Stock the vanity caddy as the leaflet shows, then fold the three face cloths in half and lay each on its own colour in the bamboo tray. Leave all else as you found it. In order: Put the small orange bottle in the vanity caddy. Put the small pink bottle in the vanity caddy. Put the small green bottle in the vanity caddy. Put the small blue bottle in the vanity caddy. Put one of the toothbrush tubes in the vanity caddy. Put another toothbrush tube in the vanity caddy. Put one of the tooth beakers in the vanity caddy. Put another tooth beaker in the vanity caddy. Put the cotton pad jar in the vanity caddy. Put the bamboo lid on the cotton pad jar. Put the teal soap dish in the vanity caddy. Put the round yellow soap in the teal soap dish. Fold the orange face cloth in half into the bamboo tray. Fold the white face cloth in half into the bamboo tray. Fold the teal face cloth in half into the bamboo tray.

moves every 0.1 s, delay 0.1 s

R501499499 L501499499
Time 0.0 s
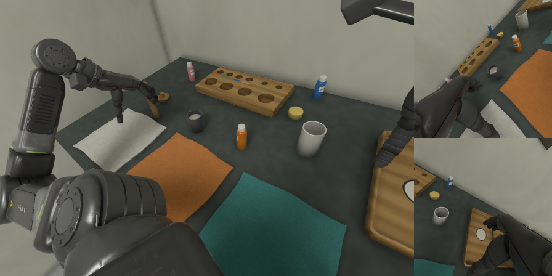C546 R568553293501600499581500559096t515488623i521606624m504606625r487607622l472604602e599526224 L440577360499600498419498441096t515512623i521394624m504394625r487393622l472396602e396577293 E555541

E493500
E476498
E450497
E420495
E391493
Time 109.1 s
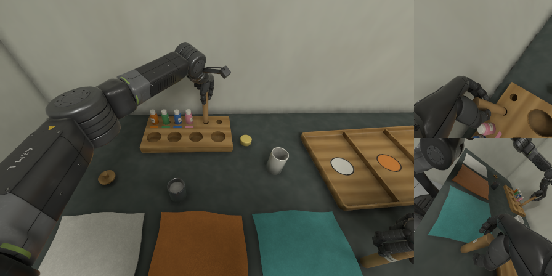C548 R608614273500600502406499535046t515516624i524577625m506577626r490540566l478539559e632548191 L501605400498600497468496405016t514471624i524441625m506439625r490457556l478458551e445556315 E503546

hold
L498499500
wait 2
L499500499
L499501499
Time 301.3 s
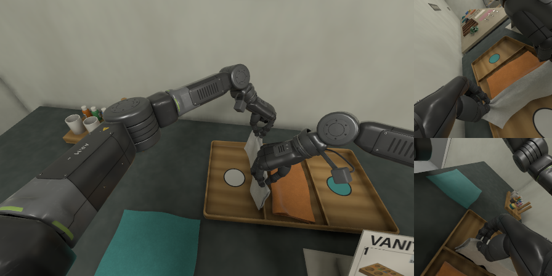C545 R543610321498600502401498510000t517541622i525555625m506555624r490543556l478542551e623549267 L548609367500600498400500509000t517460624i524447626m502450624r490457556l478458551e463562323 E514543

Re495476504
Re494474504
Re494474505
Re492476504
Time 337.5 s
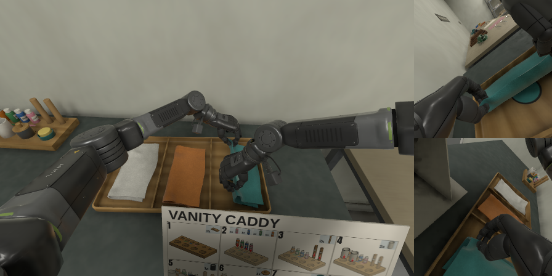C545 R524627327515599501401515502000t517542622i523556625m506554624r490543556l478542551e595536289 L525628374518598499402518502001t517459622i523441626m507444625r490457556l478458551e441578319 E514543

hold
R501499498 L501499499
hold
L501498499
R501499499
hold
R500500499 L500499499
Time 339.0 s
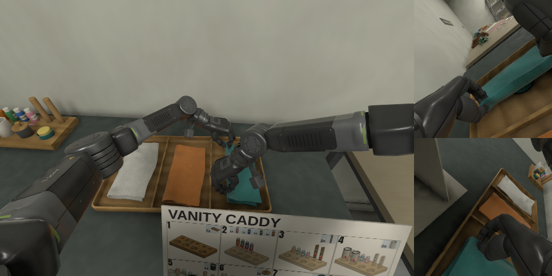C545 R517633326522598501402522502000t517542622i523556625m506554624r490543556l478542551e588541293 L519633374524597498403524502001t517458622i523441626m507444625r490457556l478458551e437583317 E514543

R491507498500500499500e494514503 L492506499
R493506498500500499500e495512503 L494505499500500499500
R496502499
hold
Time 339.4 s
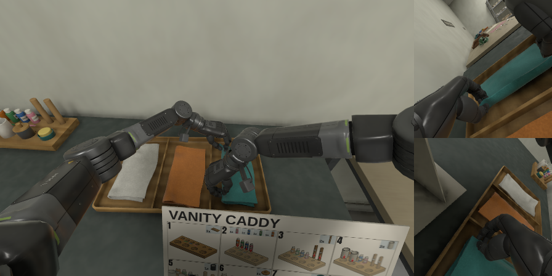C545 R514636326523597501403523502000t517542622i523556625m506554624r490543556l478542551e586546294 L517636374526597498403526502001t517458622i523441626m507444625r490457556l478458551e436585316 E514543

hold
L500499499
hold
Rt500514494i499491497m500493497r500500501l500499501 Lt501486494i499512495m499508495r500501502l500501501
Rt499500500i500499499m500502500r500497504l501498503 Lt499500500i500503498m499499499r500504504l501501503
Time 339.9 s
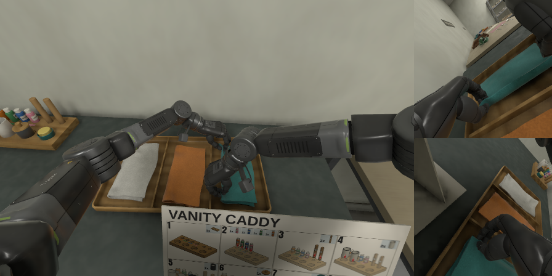C545 R514636326523597501403523502000t517542623i523556625m506554624r490543557l478541551e586545294 L516636374526597498403526502001t517458622i523441626m507444625r490457557l478458551e436584316 E514543

Rt498491502i500505500m500508501r500498508l500499505 Lt498510502i500497499m500493500r500502508l501502507
Rt497489502i500506500m500509501l500499504 Lt498512502i499496499m500493500r500501507l500501505
Rt498489501i500506500m500508501r500500505 Lt498512502m500494500r500500505
Rt499495500i500503500m500502500l500500502 Lt499505500i500498500m500498500r500500502l500500502
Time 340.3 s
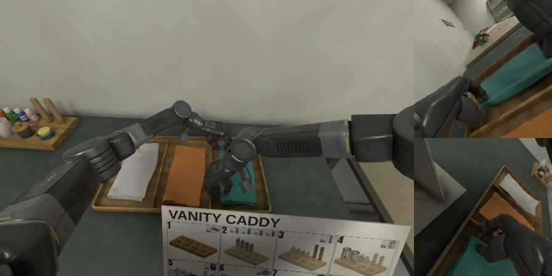C545 R514636326523597501403523502015t515532624i524562625m506562625r490540564l478540556e586545294 L516636374526597498403526502017t515469624i523437625m506437625r490460565l478460557e436584316 E514543

Rt500499500i500501500r500500502 Lt500501500r500500501
Ri500499500r500500501 Lr500500501
Rl501500502 Lt500499500l500500501
hold
Rm500500501
Rl500499501
R500498499 L500497499
R501492499e505503498 L500492499500500501500
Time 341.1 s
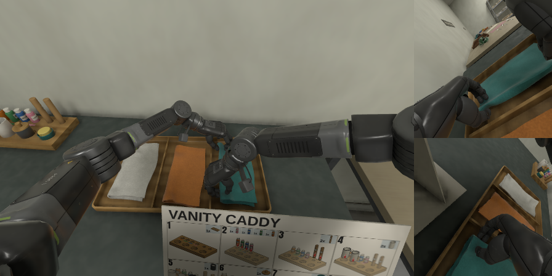C545 R514636326523597501403523502016t515531624i524562625m506562626r490540566l479540559e586545294 L516636374526597498403526502018t515470624i523437625m506437625r490460566l479460559e436584316 E514543

R501485499500500501500e510504496 L499484499
R501478499500500503500 L499476498500500503500
R500473498500500504500 L499471498500500504500
R500469498500500505500 L499468499500500505500
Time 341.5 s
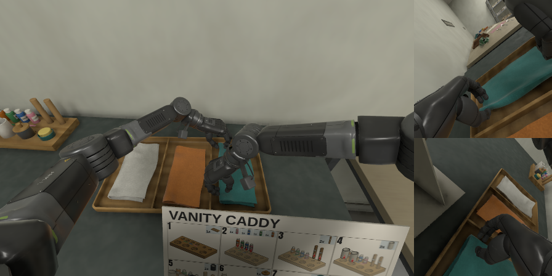C545 R514630327521598501402521502016t515531624i524562625m506562626r490540566l478539560e590546292 L516630374523597498403523502018t515470624i523437625m506437625r490460566l479460559e434580317 E514543

R500468498500500506500 L498468499500500506500
R500469499500500507500 L499469499500500507500e498477508
R501471499500500506500e512492493 L500470499500500507500e499477508
R500471499500500506500e510491494 L499469499500500506500e501479507
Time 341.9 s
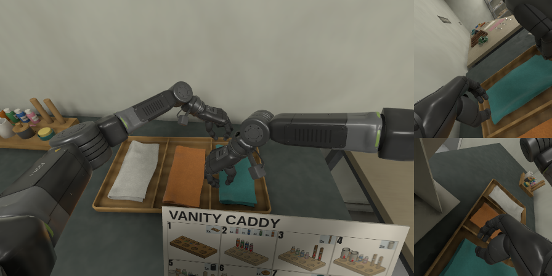C545 R513617326512599501401512502016t515531624i524562625m506562626r490540566l478539560e596542289 L515617374515599498401515502018t515470624i523437625m506437625r490460566l479460559e432571320 E514543

R500469499500500506500 L499469499501500505500e502480505
R500469499500500505500 L499468499501500505500
R501470499500500505500 L499468499500500505500
R501471498500500505500 L500469498500500505500
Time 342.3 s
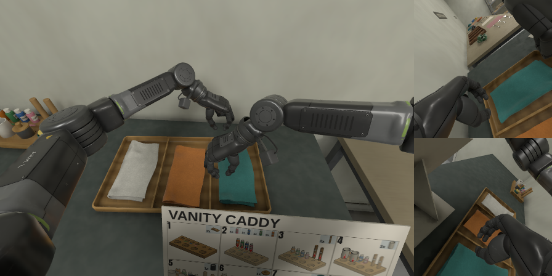C545 R513605326505600501400505502016t515531624i524562625m506562626r490540566l478539560e600538287 L514605374507600499400507502018t515470624i523437625m506437625r490460566l479460559e432563322 E514543

R501471499500500505500 L501470498500500505500
R500475499500500504500 L501475498500500504500
R500482499500500503500 L500481499500500503500
R500490499 L500489499
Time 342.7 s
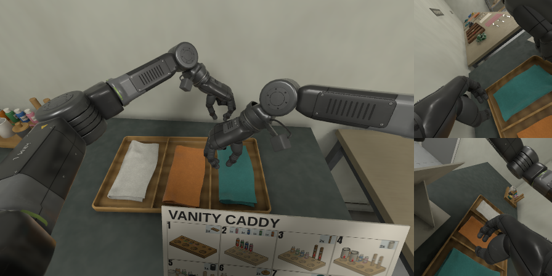C545 R513595326498600501400498502016t515531624i524562625m506562626r490540566l478539560e602537285 L514594374501600499400501501018t515470624i523437625m506437625r490460566l479460559e434557323 E514543

hold
hold
R500499499
R501498499t500498500i500503500m500503499e499496500 L500498498t500503500i500496500m500496500
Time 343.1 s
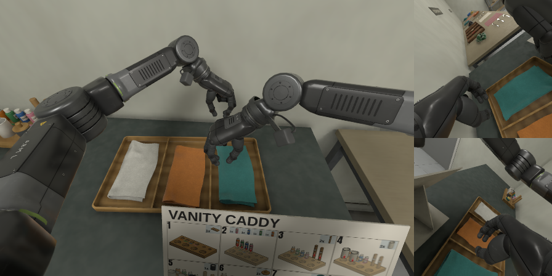C545 R512593326497600501400497502016t515531624i524562625m506562626r490540566l478539560e603537285 L514592374500600499400500502018t515470624i523437625m506437625r490460566l479460559e434556323 E514543

R502492499t500492500i500509500m500508499 L497492497t500509500i500491500m500491500
R504485498t500487500i500514500m500514500 L493485496t500514500i500486500m500486500
R506477498t500483500i500517500m500517500 L490477495t500517500i500483500m500483500
R507472497t500482500i500517500m500518500 L487472493t500518500i500482500m500482500e490485499
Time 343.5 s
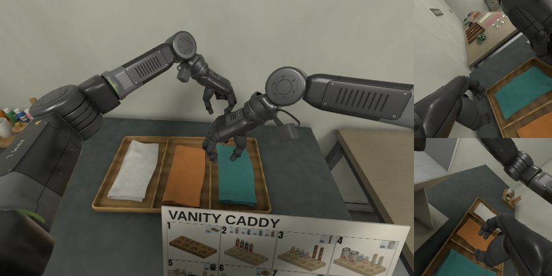C545 R514588326497600501400497502041t515519625i524575625m506575625r490540566l478539560e603534283 L511587373500600499400500502045t515483624i523423625m506423625r490460566l479460559e432554323 E514543

R508468498t500481500i500517500m500518500 L485468493t500519500i500482500m500482500
R508467498t500481500i500517500m500518500 L484467493t500519500i500482500m500482500
R508467498t500482499i500517500m500517500e502485494 L484467493t500518499i500486500m500483500
R508468498t500486498i500513499m500514500e501484494 L485468493m500488500
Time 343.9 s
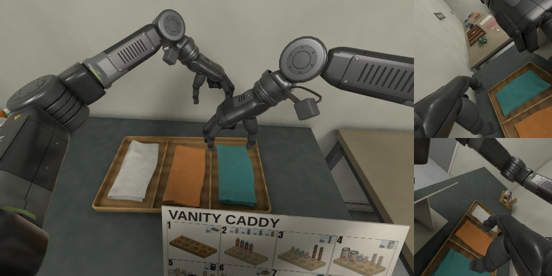C545 R517575326497600501400497502088t515495625i524598626m506598626r490540566l478539560e605529281 L505575371501600499400501502092t515507624i524399625m506400625r490460566l479460559e427548321 E514543

R507468499i500508499 L485469493i500495499
R507470499 L485472493
R506475499 L489476494t500501500
R504482499 L493482495
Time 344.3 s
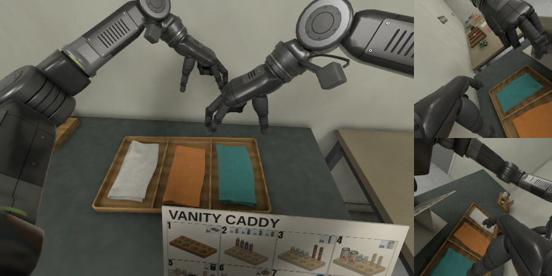C545 R520563326497600501400497502096t515488623i524606624m506606626r490540566l478539560e606524279 L499564368501600499400501502096t515512623i524395624m506394625r490460566l479460559e423544320 E514543

R502491498 L497490497
hold
L500499499
R501499499
hold
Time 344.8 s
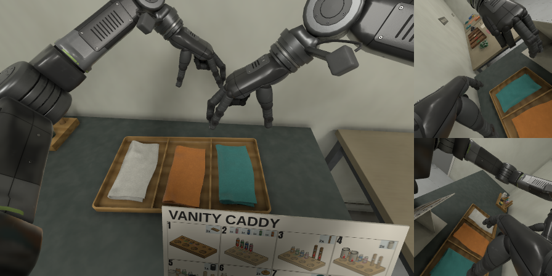C545 R520561326497600501400497502096t515488623i524606624m506606626r490540566l478539560e606523279 L498561368500600499400500502096t515512623i524395624m506394625r490460566l479460559e423543320 E514543

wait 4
B495501501
B487504504
B476508507
B465512510
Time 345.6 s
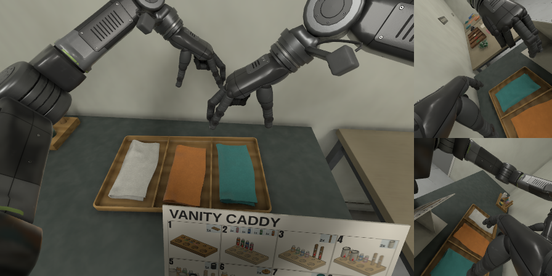C546 R520562325497600501400497502096t515488623i524606624m506606626r490540566l478539560e604523276 L498562367500600498400500502096t515512623i524395624m506394625r490460566l479460559e420543316 E514543

B455515512
B448516515
B442518517
B438520518
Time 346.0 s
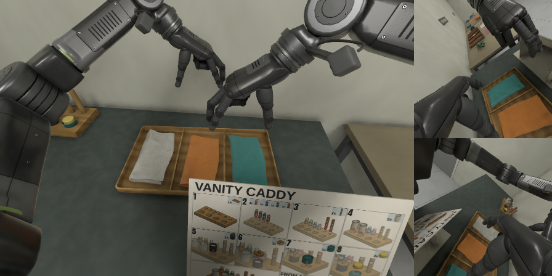C545 R520561325498600501400498502096t515488623i524606624m506606626r490540566l478539560e604523276 L498561367501600499400501502096t515512623i524395624m506394625r490460566l479460559e420543316 E514543

B435521518
B433521519
B435520519
B437520518
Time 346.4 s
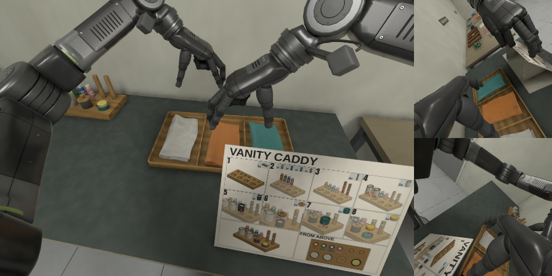C545 R520561326498600501400497502096t515488623i524606624m506606626r490540566l478539560e604523276 L498561368500600499400501502096t515512623i524395624m506394625r490460566l479460559e420543316 E514543

B441518516
B448516514
B456514513
B465512511
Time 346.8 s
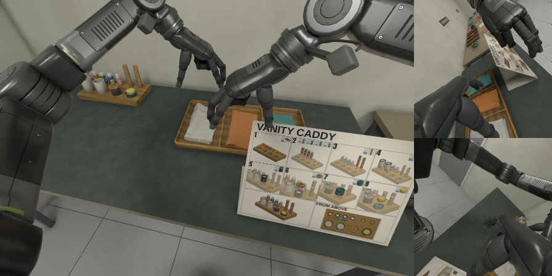C545 R521561326498600501400498502096t515488623i524606624m506606626r490540566l478539560e605523278 L498561368501600499400501502096t515512623i524395624m506394625r490460566l479460559e422543319 E514543

B474508507
B485505504
hold
hold
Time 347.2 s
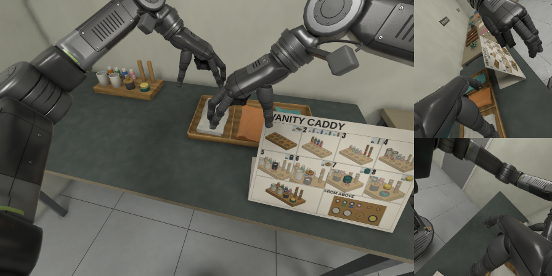C545 R521561326498600502400498502096t515488623i524606624m506606626r490540566l478539560e607523280 L498561369501600499400501502096t515512623i524395624m506394625r490460566l479460559e424543321 E514543

hold
hold
hold
hold
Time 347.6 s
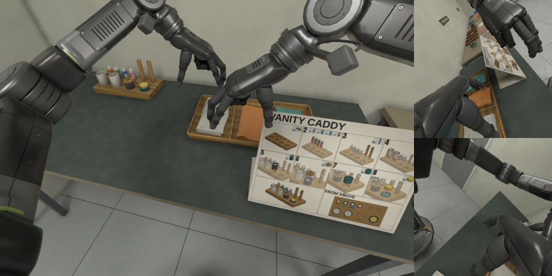C545 R520561326497600501400497502096t515488623i524606624m506606626r490540566l478539560e605523278 L498562368500600499400500502096t515512623i524395624m506394625r490460566l479460559e423543319 E514543

hold
hold
hold
hold
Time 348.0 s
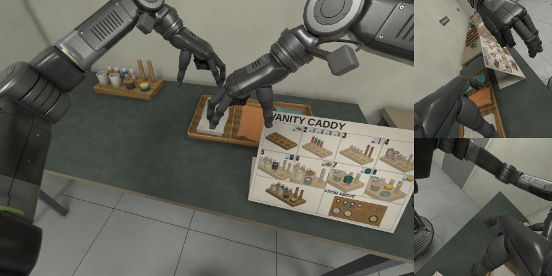C545 R520561326497600501400497502096t515488623i524606624m506606626r490540566l478539560e606523279 L498561368501600499400501502096t515512623i524395624m506394625r490460566l479460559e423543320 E514543

hold
hold
hold
hold
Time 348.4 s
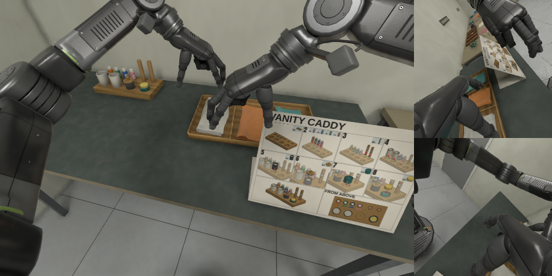C545 R520561326497600501400497502096t515488623i524606624m506606626r490540566l478539560e606523279 L498561368500600499400500502096t515512623i524395624m506394625r490460566l479460559e423543320 E514543

hold
hold
hold
hold
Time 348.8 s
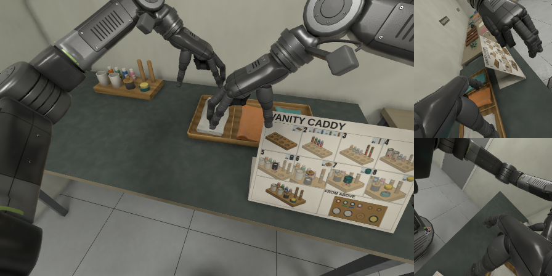C545 R520561326497600501400497502096t515488623i524606624m506606626r490540566l478539560e606523278 L498562368500600499400500502096t515512623i524395624m506394625r490460566l479460559e423543320 E514543

hold
hold
hold
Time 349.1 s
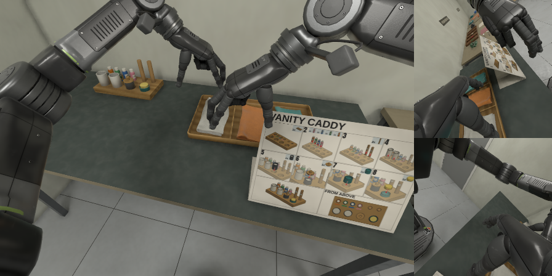C545 R520561326497600501400497502096t515488623i524606624m506606626r490540566l478539560e606523279 L498561368500600499400500502096t515512623i524395624m506394625r490460566l479460559e423543320 E514543

hold
hold
hold
hold
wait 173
done
